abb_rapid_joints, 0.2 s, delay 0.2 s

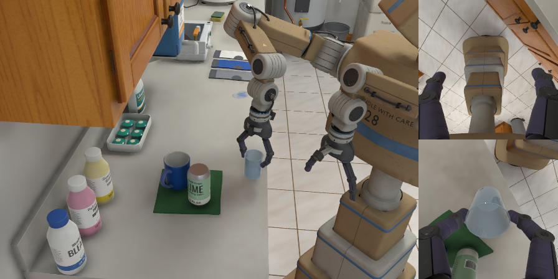R joints 122 42 -120 129 -68 8 74, 328 -278 994, 7 1 -100, -17 99 0, 54, tips 0 -36 146, 0 35 146. L joints 113 -16 -90 89 -83 22 -74, 281 -36 1044, 0 0 -100, 0 -100 0, 126, tips 0 75 146, 0 -74 147. Torso joints 540. Camera 1045 391 1777, -51 -63 -59, -78 63 0
T_ROB_R: MoveAbsJ [121.9,42.4,-120.1,129.4,-68.3,8.4,73.5], vmax, fine, tool0;
T_ROB_R: g_MoveTo 54.5;
T_ROB_R: Set_thumb [0.0,-36.3,145.8];
T_ROB_R: Set_index [0.0,34.7,146.5];
T_ROB_L: MoveAbsJ [113.3,-16.2,-90.5,88.9,-83.4,21.6,-73.8], vmax, fine, tool0;
T_ROB_L: g_MoveTo 126.1;
T_ROB_L: Set_thumb [0.0,74.6,146.0];
T_ROB_L: Set_index [0.0,-74.1,146.5];
Set_torso [539.8];

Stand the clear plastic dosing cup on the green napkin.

T_ROB_R: MoveAbsJ [125.0,42.6,-121.8,122.9,-69.1,13.2,68.7], vmax, fine, tool0;
T_ROB_R: g_MoveTo 39.6;
T_ROB_R: Set_thumb [0.0,-33.3,145.3];
T_ROB_R: Set_index [0.0,30.9,145.9];
T_ROB_L: MoveAbsJ [113.3,-16.2,-90.5,88.8,-83.4,21.7,-73.8], vmax, fine, tool0;
